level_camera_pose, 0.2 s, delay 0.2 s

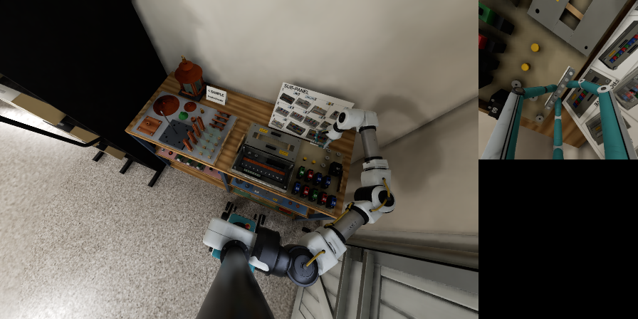R 500 891 457, 1 100 5, 36 -6 93, 26, tips 0 -8 199, 21 13 200, -22 12 199. Base. Camera 988, -1 93 37, 100 1 0
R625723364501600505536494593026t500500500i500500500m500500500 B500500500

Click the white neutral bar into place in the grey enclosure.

R603712356501600505536495593011t500514495i499490498m502490498
